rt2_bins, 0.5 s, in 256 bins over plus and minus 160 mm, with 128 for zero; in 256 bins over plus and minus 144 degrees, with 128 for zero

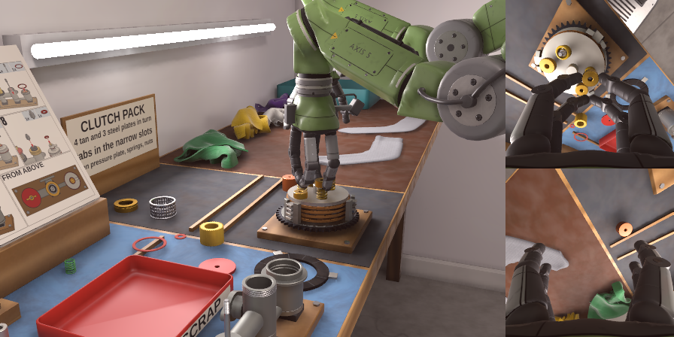R 416 -336 141, 0 0 -100, 63 78 0, 126, tips 18 -74 147, 18 74 146, -18 74 146, -18 -74 147. L 377 -20 105, 0 0 -100, -51 86 0, 21, tips 19 19 147, 18 -18 147, -18 -7 143, -18 7 143. Base. Camera 247 833 391, 25 -92 -29, -96 -26 -1

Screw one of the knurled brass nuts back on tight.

0 128 128 128 128 128 128 0 128 128 128 128 128 128 128 128 128 128 128 128 115 134 128 128 128 180 198 128 132 128 128 124 128 128 121 130 128 136 130 128 128 128
